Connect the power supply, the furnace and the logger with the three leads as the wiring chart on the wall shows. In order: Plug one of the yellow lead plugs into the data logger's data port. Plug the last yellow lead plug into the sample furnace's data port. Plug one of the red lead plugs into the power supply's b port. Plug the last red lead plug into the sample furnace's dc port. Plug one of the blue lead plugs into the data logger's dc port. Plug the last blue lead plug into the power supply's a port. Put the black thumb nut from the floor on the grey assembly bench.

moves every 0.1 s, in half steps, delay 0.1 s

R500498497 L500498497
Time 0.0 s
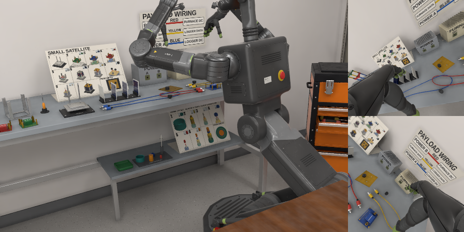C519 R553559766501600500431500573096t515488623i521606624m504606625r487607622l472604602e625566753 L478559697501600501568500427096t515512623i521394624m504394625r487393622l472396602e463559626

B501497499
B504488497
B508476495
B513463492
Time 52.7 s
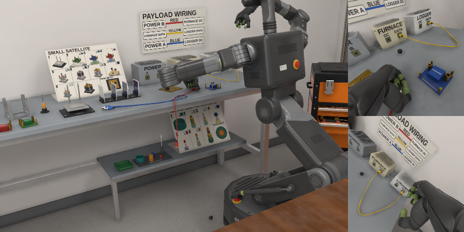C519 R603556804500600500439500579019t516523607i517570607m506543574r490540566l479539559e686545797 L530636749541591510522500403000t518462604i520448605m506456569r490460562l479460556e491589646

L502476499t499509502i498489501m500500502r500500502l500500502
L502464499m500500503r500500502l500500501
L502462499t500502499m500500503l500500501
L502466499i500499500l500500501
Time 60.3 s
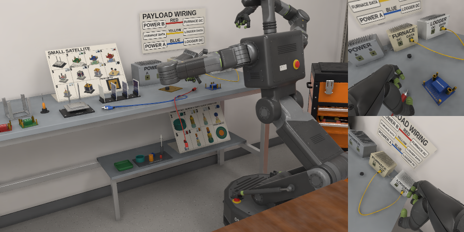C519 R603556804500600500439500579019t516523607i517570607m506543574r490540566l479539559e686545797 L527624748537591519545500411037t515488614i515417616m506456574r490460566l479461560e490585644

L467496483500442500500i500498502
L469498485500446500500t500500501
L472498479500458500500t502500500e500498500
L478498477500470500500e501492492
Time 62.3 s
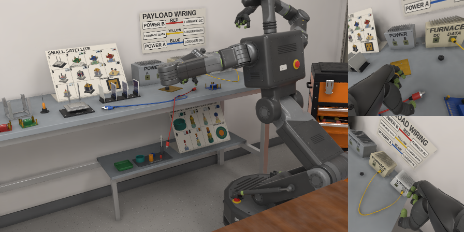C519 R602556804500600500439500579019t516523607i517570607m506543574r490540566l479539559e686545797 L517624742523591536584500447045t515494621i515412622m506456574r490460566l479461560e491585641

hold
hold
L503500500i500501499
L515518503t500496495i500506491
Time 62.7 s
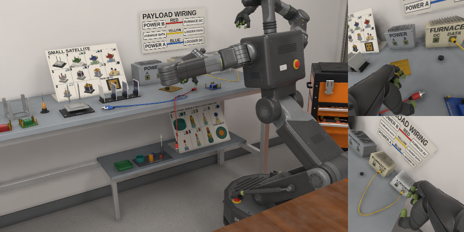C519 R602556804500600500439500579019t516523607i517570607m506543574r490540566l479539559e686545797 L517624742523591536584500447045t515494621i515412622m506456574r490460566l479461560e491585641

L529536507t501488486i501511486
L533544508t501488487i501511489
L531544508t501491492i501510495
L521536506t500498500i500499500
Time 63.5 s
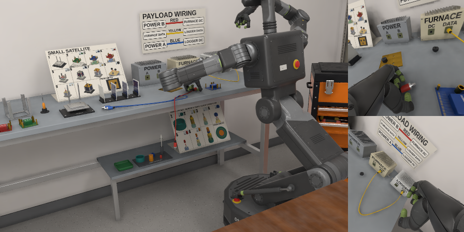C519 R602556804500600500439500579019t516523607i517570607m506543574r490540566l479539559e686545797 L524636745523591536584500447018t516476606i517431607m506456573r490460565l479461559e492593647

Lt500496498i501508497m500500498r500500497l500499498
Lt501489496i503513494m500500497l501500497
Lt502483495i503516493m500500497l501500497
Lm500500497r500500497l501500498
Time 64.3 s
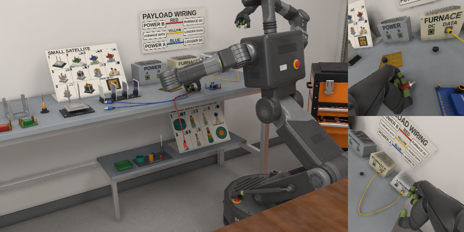C519 R603556804500600500439500579019t516523607i517570607m506543574r490540566l479539559e686545797 L524636745523591536584500447004t518467604i518441606m506456568r490460561l479461555e492593647

Li503514492m500500497r500499497l500499498
Lt501485493i501518490m500500497
Lm500499498l500499499
Lr500499499l500499499
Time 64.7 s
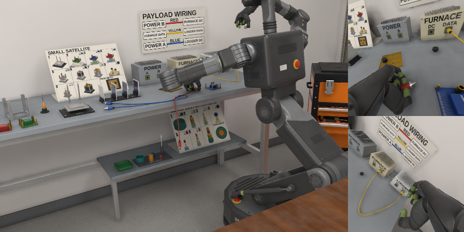C519 R603556804500600500439500579019t516523607i517570607m506543574r490540566l479539559e686545797 L524636745523591536584500446003t518466605i519441606m506456564r490459558l478460552e492593647

hold
hold
Lr500499499l500499499
hold
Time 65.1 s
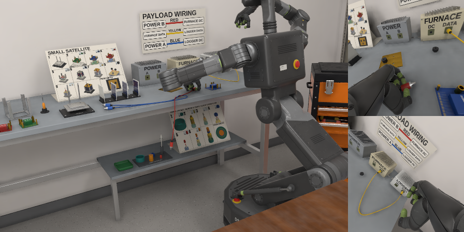C519 R603556804500600500439500579019t516523607i517570607m506543574r490540566l479539559e686545797 L524636745523591536584500446003t517466606i518441607m506455563r490458557l478459551e492593647

hold
L502498499
hold
hold
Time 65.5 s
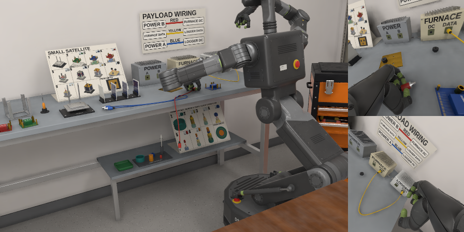C519 R603556804500600500439500579019t516523607i517570607m506543574r490540566l479539559e686545797 L524636745523591536584500446003t517466606i518441607m506455563r490458556l478458551e492593647

hold
L502498499
hold
hold
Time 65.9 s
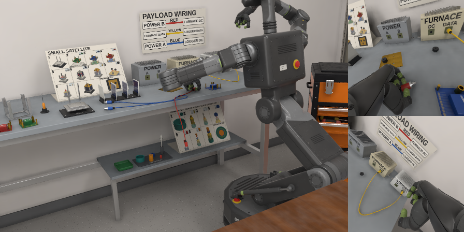C519 R602556804500600500439500579019t516523607i517570607m506543574r490540566l479539559e686545797 L524636745523591536584500447003t517467606i518441607m506455563r490458556l478458551e492593647

hold
Lt501489495i503514491
L502500499t500496498i501505497
L502502499t500501500i500499500
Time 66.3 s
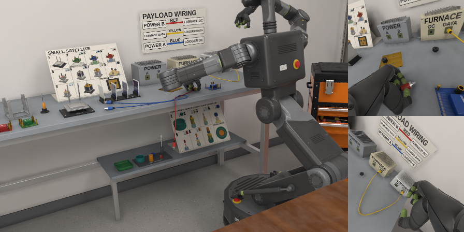C519 R602556804500600500439500579019t516523607i517570607m506543574r490540566l479539559e686545797 L524636745523591536584500447003t517467606i518441607m506455563r490458556l478458551e492593647

Lt500502500
Lt500503501i500499500
Lt500502500i500499500
hold
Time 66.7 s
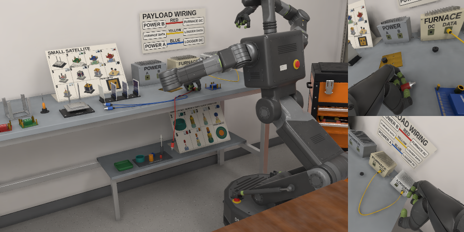C519 R603556804500600500439500579019t516523607i517570607m506543574r490540566l479539559e686545797 L524636745523591536584500446006t517469606i518439607m506455563r490458556l478458551e492593647

hold
Lt500498500i500502500m500501511r500502510l501503509
Lt500496501i500504501
Lt500495500i500505500
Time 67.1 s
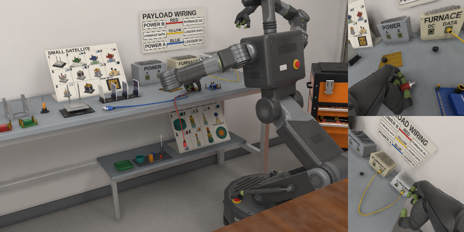C519 R602556804500600500439500579019t516523607i517570607m506543574r490540566l479539559e686545797 L524636745523591536584500447007t517469606i518439608m506456566r490459558l478459553e492593647

Lt501495498i501505497m500500501r500500501l500500501
Lt502488493i503511492m500500497r500500497l500500498
Lt502483490i503515489l501500497
Lt502484491m500500497r500500497
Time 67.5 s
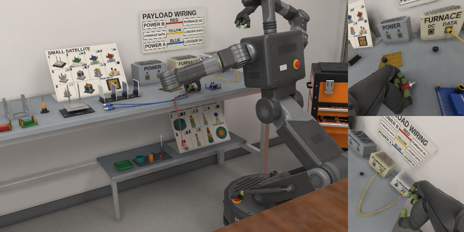C519 R602556804500600500439500579019t516523607i517570607m506543574r490540566l479539559e686545797 L524636745523591536584500447003t518467606i519441607m506457572r490460564l478461558e492593647

Lt502484492i501516491m500500497r500500497l501499497
Lm500500497
Lm500500497r500500497l500500498
Lm500500497l500500498
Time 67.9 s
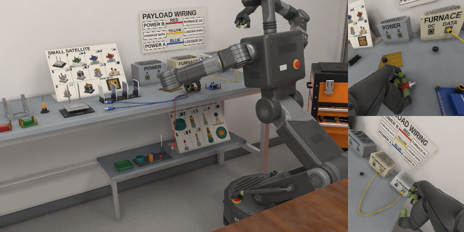C519 R602556804500600500439500579019t516523607i517570607m506543574r490540566l479539559e686545797 L524636745523591536584500447002t517466605i520441607m506456568r490460561l479460555e492593647

Lm500500497r500499497l500500498
hold
Lm500499498l500499499
L499498498r499499499l500499499
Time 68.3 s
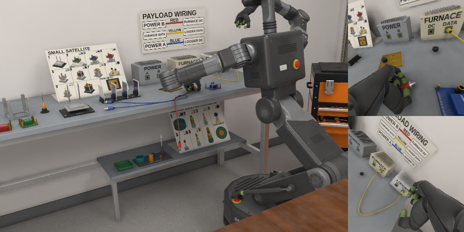C519 R602556804500600500439500579019t516523607i517570607m506543574r490540566l479539559e686545797 L524636745523591536584500447002t517466606i519441607m506456564r490459558l479460552e492593647

hold
hold
L500498497r500499499l500499499
hold
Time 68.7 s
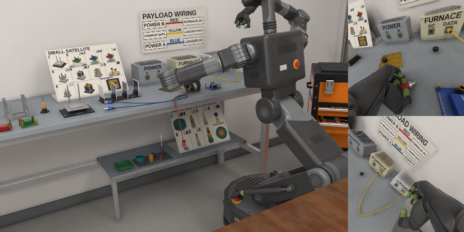C519 R603556804500600500439500579019t516523607i517570607m506543574r490540566l479539559e686545797 L524636745523591536584500446002t517466606i519441607m506455563r490458557l478459552e492593647

hold
hold
hold
hold
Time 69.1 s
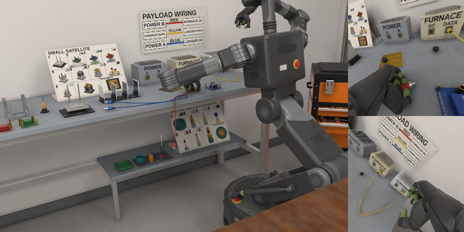C519 R603556804500600500439500579019t516523607i517570607m506543574r490540566l479539559e686545797 L524636745523591536584500447002t517466606i519441607m506455563r490458556l478458551e492593647

hold
hold
hold
hold
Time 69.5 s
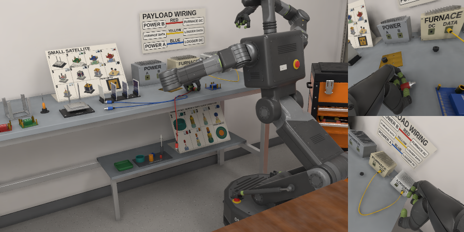C519 R603556804500600500439500579019t516523607i517570607m506543574r490540566l479539559e686545797 L524636745523591536584500447002t517466606i519441607m506455563r490458556l478458551e492593647

hold
hold
hold
hold
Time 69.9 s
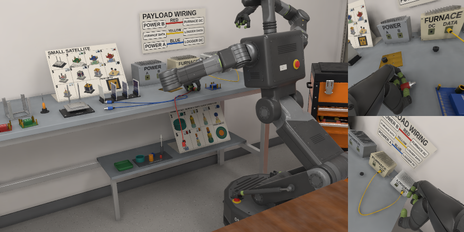C519 R603556804500600500439500579019t516523607i517570607m506543574r490540566l479539559e686545797 L524636745523591536584500447002t517466606i519441607m506455563r490458556l478458551e492593647

hold
hold
hold
hold
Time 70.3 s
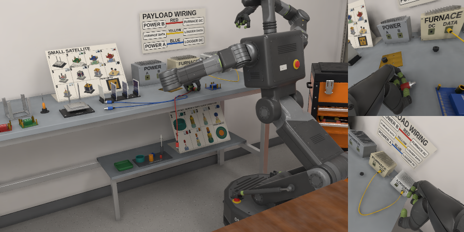C519 R603556804500600500439500579019t516523607i517570607m506543574r490540566l479539559e686545797 L524636745523591536584500447002t517466606i519441607m506455563r490458556l478458551e492593647

L500494500500498500500
L497474505498494501500t504484491r500499500
L492450512498486501500
L480432520498472501500
